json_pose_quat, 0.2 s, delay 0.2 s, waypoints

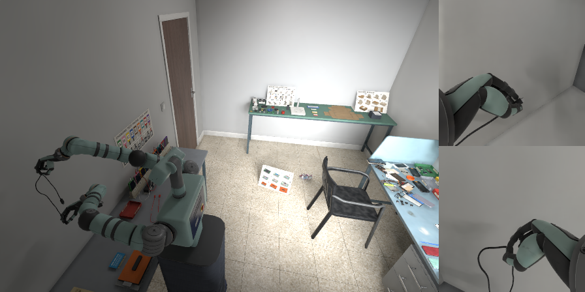R 597 151 1498, 18 63 -75, 98 -6 18, 0, tips 15 32 90, 17 42 91, 5 37 54. L 586 172 1200, -8 95 -31, -100 -8 0, 7, tips 13 -29 104, 17 -50 105, 3 -47 105. Base. Camera -361 707 2147, 18 -81 -55, -98 -21 -1
{"right": {"position": [0.597, 0.151, 1.498], "rotation": [0.172, -0.661, -0.663, -0.307], "gripper": 0.000, "thumb": [0.015, 0.032, 0.090], "index": [0.017, 0.042, 0.091], "middle": [0.005, 0.037, 0.054]}, "left": {"position": [0.586, 0.172, 1.200], "rotation": [0.396, -0.595, 0.549, 0.434], "gripper": 0.007, "thumb": [0.013, -0.029, 0.104], "index": [0.017, -0.050, 0.105], "middle": [0.003, -0.047, 0.105]}, "base": [0.000, 0.000, 0.000]}

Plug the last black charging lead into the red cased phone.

{"right": {"position": [0.597, 0.152, 1.498], "thumb": [0.015, 0.035, 0.089], "index": [0.017, 0.039, 0.090], "middle": [0.005, 0.037, 0.055]}, "left": {"gripper": 0.000, "index": [0.017, -0.045, 0.105], "middle": [0.003, -0.046, 0.106]}}
